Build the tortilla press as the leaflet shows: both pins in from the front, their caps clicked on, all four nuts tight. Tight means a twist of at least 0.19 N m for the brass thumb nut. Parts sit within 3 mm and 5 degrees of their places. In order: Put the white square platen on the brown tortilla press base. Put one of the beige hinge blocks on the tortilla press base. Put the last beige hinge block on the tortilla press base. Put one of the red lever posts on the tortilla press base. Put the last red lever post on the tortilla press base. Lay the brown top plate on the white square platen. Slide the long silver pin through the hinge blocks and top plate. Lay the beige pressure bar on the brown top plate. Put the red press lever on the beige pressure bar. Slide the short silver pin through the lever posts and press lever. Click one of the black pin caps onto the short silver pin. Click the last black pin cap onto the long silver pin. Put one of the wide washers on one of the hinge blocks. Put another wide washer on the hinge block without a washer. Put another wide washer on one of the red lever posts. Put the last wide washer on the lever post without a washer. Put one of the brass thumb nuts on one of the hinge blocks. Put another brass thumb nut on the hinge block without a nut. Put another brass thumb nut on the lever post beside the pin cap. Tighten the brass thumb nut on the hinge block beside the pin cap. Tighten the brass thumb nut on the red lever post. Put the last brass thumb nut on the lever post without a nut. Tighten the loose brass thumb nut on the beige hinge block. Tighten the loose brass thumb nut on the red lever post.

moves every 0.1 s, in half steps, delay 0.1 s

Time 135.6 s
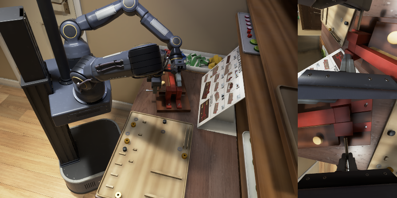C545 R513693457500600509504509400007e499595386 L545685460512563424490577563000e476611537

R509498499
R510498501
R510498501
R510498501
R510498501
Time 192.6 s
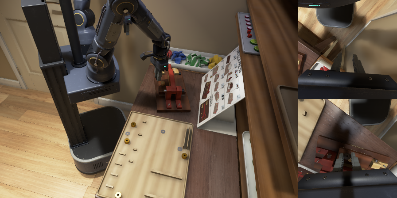C545 R518682474499600499458501591021e482568434 L467672575500600500460500592030e411558577

R568500623
R568498623
R566500619
R565506613
R556524600e563558574
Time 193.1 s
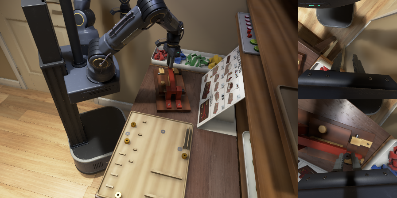C545 R536682506499600499458500591021e505580449 L467672575500600500460500592030e411558577

R544546579e553562563
R525566546
R511576521
R502556503
R499534498
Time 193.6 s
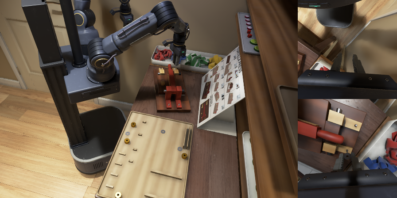C545 R546695523500600499458501591021e518594464 L467672575500600500460500592030e411558577

R499514498
hold
hold
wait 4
R498498497
hold
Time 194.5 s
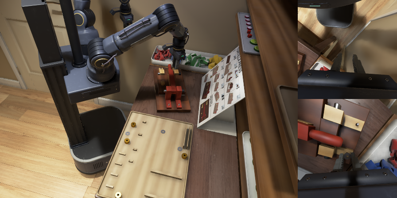C545 R546700523500600500458500591021e519596466 L467672575500600500460500592030e411558577

hold
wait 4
R497500499
R497502499
R497504499
R499506498
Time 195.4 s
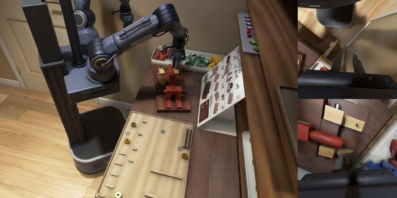C545 R546700523500600500458500591021e519596465 L467672575500600500460500592030e411558577

R499508498
R499510498
R497512499
R497510499
R497508499
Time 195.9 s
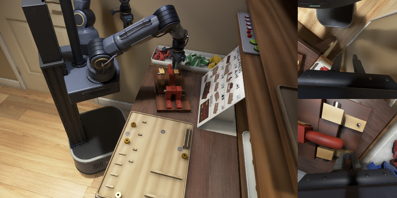C545 R546703523500600500458500591021e520597466 L467672575500600500460500592030e411558577

hold
R499498498
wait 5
R497498499500500500515
R497498499500500500512
hold
hold
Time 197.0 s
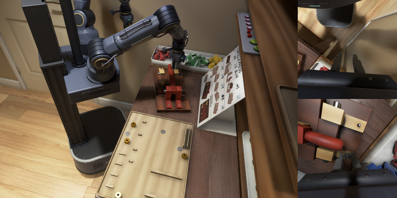C545 R546704523500600500458500591029e520598466 L467672575500600500460500592030e411558577

hold
hold
hold
hold
R500488500
R500474500
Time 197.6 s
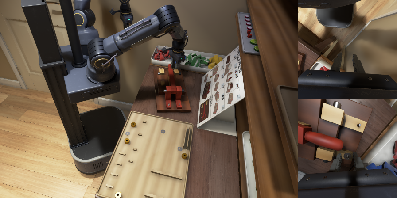C545 R546703523500600500458500591033e520598466 L467672575500600500460500592030e411558577

R497444499
R495418492
R493402467
R487406437
R480428401
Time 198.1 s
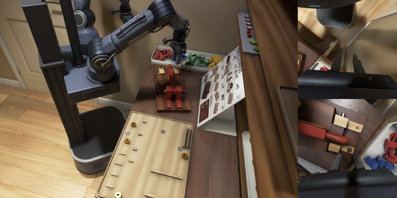C545 R545685519500600500458500591033e514588461 L467672575500600500460500592030e411558577

R475454378e438450409
R473480364e436460410
R472494358e431464421
R472500358e426466431
R471498361
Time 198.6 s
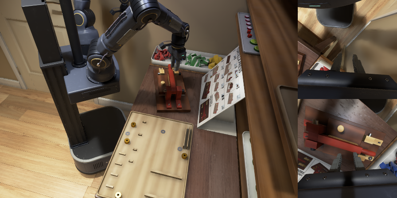C545 R539677486500600500458500591033e497575439 L467672575500600500460500592030e411558577

R472498358
R472498363
R471498361
R470500359
R470512362
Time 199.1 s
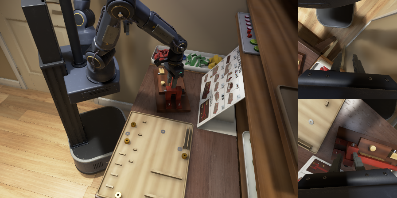C545 R532677449500600500458500591033e478568429 L467672575500600500460500592030e411558577

R472528363
R473552360
R472572370
R476588387e528548441
R481592417
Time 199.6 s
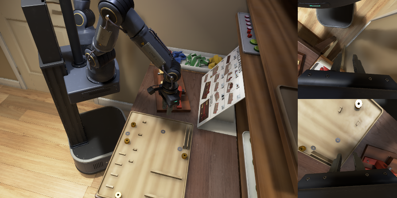C545 R525690414500600500458500591033e474570423 L467672575500600500460500592030e411558577

R488584453
R494572480
R499546498
R499524503
R498508501
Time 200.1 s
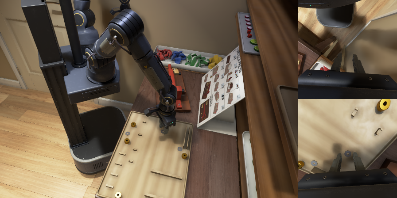C545 R523708405500600500458500591033e482582412 L467672575500600500460500592030e411558577

hold
hold
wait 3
R499496503
hold
hold
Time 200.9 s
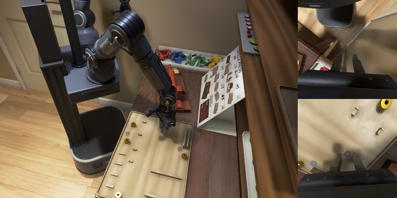C545 R523709405500600500458500591033e483583411 L467672575500600500460500592030e411558577

hold
R498500501
hold
R497502502
R496502501
R496504501502500499500
R497504499
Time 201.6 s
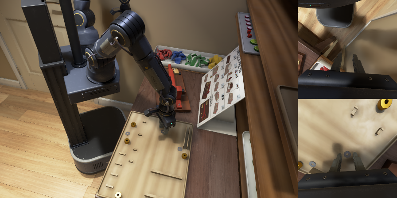C545 R523709406500600500458500591033e483583411 L467672575500600500460500592030e411558577

R498504501
R498506501
R498510501
R497510499
R498508501
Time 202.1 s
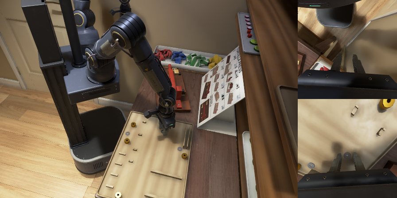C545 R523711406500600500458500591033e484584410 L467672575500600500460500592030e411558577

R498498501
hold
hold
hold
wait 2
R498498501500500500468
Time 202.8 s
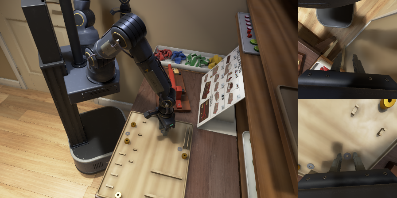C545 R523712406500600500458500591033e484585410 L467672575500600500460500592030e411558577

hold
hold
hold
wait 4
R497488499
R498474501
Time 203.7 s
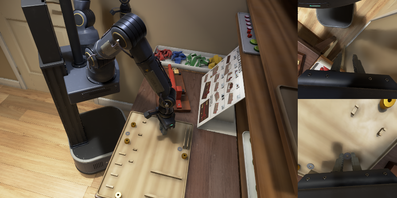C545 R523712406500600500458500591021e484585410 L467672575500600500460500592030e411558577

R498444501
R497416507
R497400521
R497400543
R498418578500500500500
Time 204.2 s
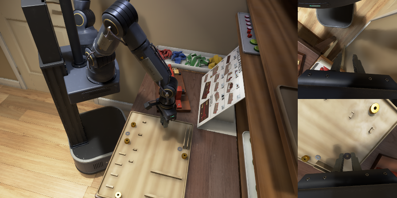C545 R523696407500600500458500591021e476574417 L467672575500600500460500592030e411558577

R499438608
R501464629
R502484638
R501496640
R500500643
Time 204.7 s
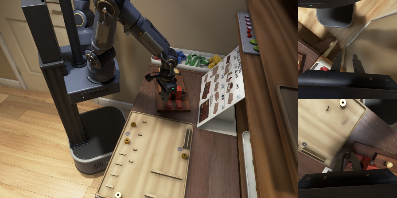C545 R523682435500600500458501591021e470566428 L467672575500600500460500592030e411558577

R500500643e548514507
R499498641e558520512
R500496639
R499496641
R499498644
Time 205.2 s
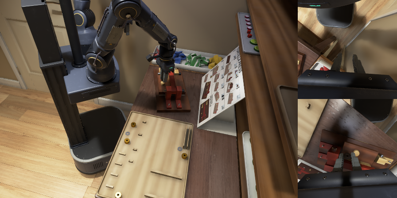C545 R524682472500600499458501591021e483569432 L467672575500600500460500592030e411558577

R497500641
R497502638
R498506635e567538580
R499524615
R500544591
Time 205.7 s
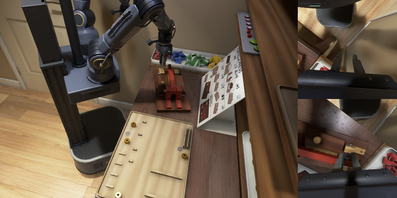C545 R524682509500600499458500591021e502577450 L467672575500600500460500592030e411558577

R498566556
R499574524
R499560506
R499532498
R498512497
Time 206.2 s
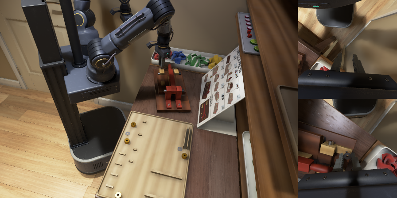C545 R524698523500600500458500591021e513587465 L467672575500600500460500592030e411558577

hold
R499500498
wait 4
R499500498
hold
hold
R499498498
hold
hold
R499500498
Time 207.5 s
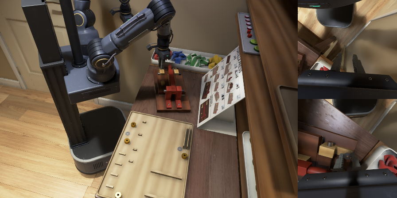C545 R524700522500600500458500591021e513588465 L467672575500600500460500592030e411558577

hold
R499502498
R499502498
R497504499
R497506499
R499510498
R499510498
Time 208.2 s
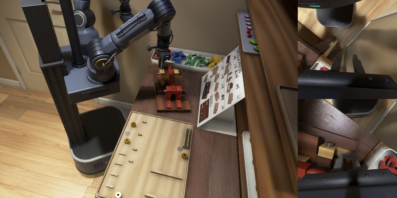C545 R524701522500600500458500591021e514589466 L467672575500600500460500592030e411558577

R499510498
R499510498
R499508498
R499504498
R499498498
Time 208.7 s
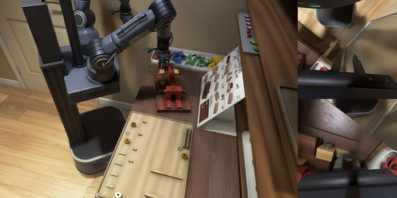C545 R524704522500600500458500591021e515590466 L467672575500600500460500592030e411558577

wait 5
R499500498500500500515
R499500498500500500512
hold
hold
hold
hold
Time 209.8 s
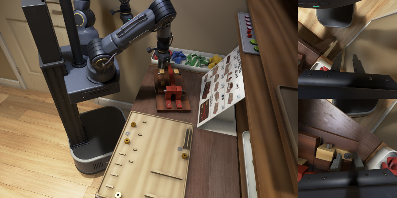C545 R524704522500600500458500591032e515590466 L467672575500600500460500592030e411558577

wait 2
R497486499
R497470499
R498450501
R499442498
R495458489
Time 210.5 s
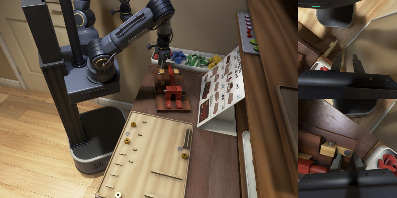C545 R524696522500600500458500591033e512587464 L467672575500600500460500592030e411558577

R489480476500504500500
R478494445498510501500
R467496414500514500500
R458498389500516500500
R453500373500520500500
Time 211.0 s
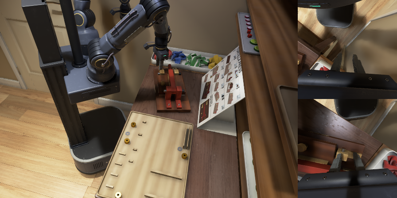C545 R519692508500600500465500594033e506580456 L467672575500600500460500592030e411558577

R452500371500520500500e435464426
R452498371500520500500
R451498367498520501500
R451498370498520501500
R451498370498520501500
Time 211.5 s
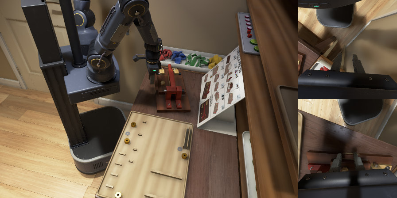C545 R507692475500600500482500598033e487569438 L467672575500600500460500592030e411558577

R451500370500520500500
R450500368500520500500
R449500371498520501500
R451498370498520501500
R453498366498520501500
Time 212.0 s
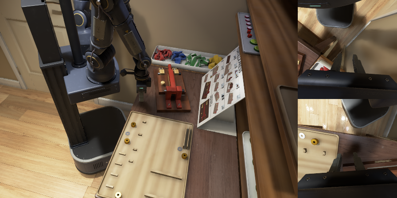C545 R494693441500600500500500600033e465562433 L467672575500600500460500592030e411558577

R452496364497520499500
R454500368497520499500
R458516384500518500500
R463536400500516500500
R475560433498510501500
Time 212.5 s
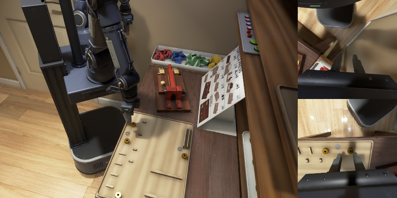C545 R482695408500600501518499598033e462562431 L467672575500600500460500592030e411558577

R486572464498504501500
R496562486
R498538497
R500514500
hold
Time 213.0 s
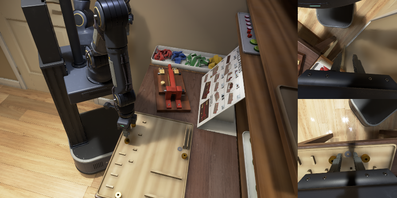C545 R479708401500600500522500598033e471573416 L467672575500600500460500592030e411558577

R499500503
hold
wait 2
R500500500
R500502500
R501504502
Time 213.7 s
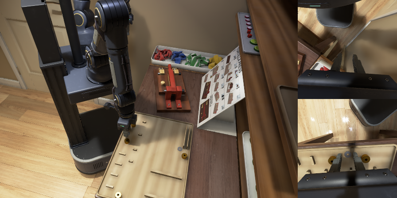C545 R480709401500600500521500598033e471574416 L467672575500600500460500592030e411558577

R501504502
R500504500
R499506498
R498510501
R498510501
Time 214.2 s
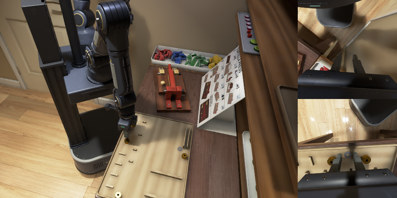C545 R480711401500600500521500598033e472575414 L467672575500600500460500592030e411558577

R498510501
R498508501
R498498501
hold
hold
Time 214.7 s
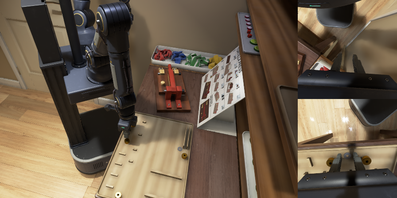C545 R480711401500600500521500598033e473576413 L467672575500600500460500592030e411558577

hold
hold
hold
R500498500500502500468
hold
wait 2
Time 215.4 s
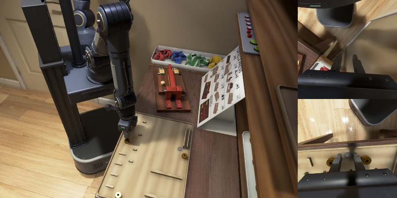C545 R480712401500600500522500597026e473576413 L467672575500600500460500592030e411558577

hold
R498500501
hold
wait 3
R497500502
hold
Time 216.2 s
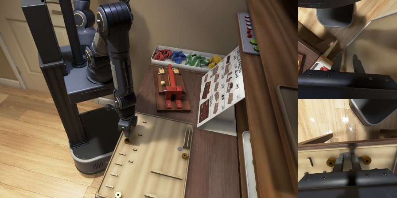C545 R480712401500600500522500597021e473576413 L467672575500600500460500592030e411558577

hold
hold
R503488505
R512472511
R536444526
R565422544
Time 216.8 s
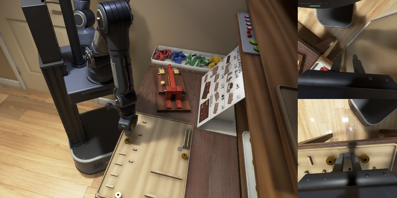C545 R481709403500600500522500598021e473574416 L467672575500600500460500592030e411558577

R588428562
R605450572
R612476572
R617490576
R615498578
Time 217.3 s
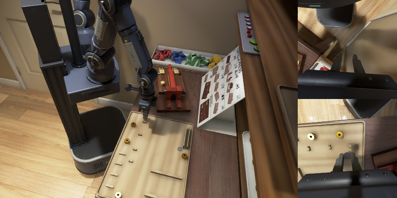C545 R504695418499600499522501598021e473566431 L467672575500600500460500592030e411558577

R614500576e562524514
R610500574
R606502571
R594510563
R571522547
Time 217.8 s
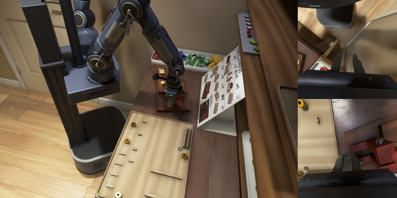C545 R534695437499600500522500597021e490572436 L467672575500600500460500592030e411558577

R542522528
R518516512
R502508503
R500502500
hold
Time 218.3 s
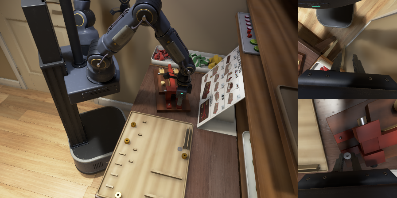C545 R545700444500600500522500597021e499577440 L467672575500600500460500592030e410558577

hold
hold
hold
hold
R497496499
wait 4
R498500501
hold
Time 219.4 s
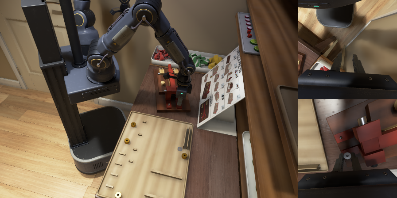C545 R545699444500600500522500597021e499577440 L467672575500600500460500592030e411558577

R498502501
R497502499
R497504499
R497506499
R498510501
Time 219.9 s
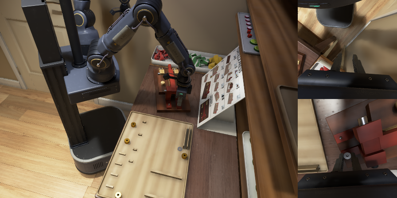C545 R545700444500600500522500597021e499578440 L467672575500600500460500592030e411558577

R498510501
R497496499
R497490499
hold
hold
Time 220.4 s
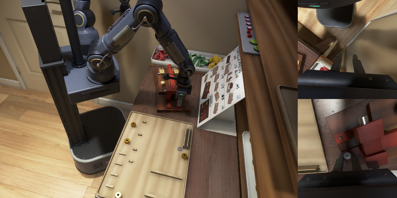C545 R545701444500600500522500597021e500578440 L467672575500600500460500592030e411558577

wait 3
R500498500
R501500502
hold
R498500504
R496498501
